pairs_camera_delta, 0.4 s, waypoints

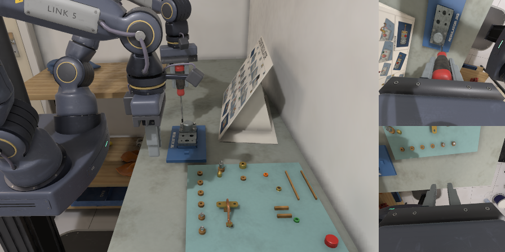R -69 40 574, 4 88 47, -1 47 -88, 24. L -30 -139 926, 4 88 47, -99 10 -11, 29. Base. Camera 1350, -4 -88 -47

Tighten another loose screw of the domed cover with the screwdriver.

R: position x=+0 y=+0 z=-1 rotation rx=-0.1 ry=+0.1 rz=+0.0 | L: position x=-2 y=+1 z=-2 rotation rx=-2.0 ry=-48.2 rz=-25.7 grip=-28 | base forward=+0 left=+0 turn_left=+0.0
